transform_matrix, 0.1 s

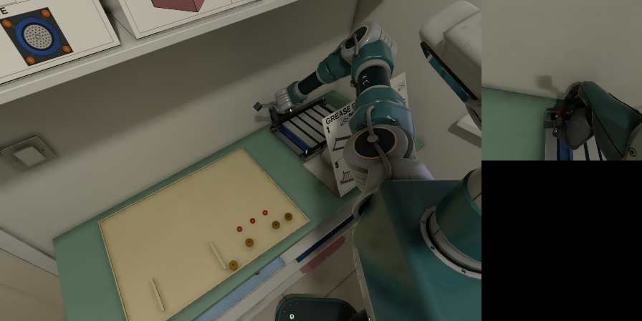R 203 -739 902, 0 -1 -100, 19 -98 1, 4, tips 18 33 106, 19 59 107, 7 44 65, -10 42 57, -22 41 52. Base. Camera 259 112 1649, 8 -65 -76, -100 -4 -7
matrix: 0.981 0.192 0.000 0.203 0.192 -0.981 -0.006 -0.739 -0.001 0.006 -1.000 0.902; gripper: 0.004; thumb: 0.018 0.033 0.106; index: 0.019 0.059 0.107; middle: 0.007 0.044 0.065; ring: -0.010 0.042 0.057; little: -0.022 0.041 0.052
base: 0.000 0.000 0.000

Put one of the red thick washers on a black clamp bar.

matrix: 0.981 0.192 0.000 0.203 0.192 -0.981 -0.006 -0.739 -0.002 0.006 -1.000 0.901; gripper: 0.000; thumb: 0.018 0.034 0.105; index: 0.018 0.057 0.106; little: -0.021 0.040 0.052
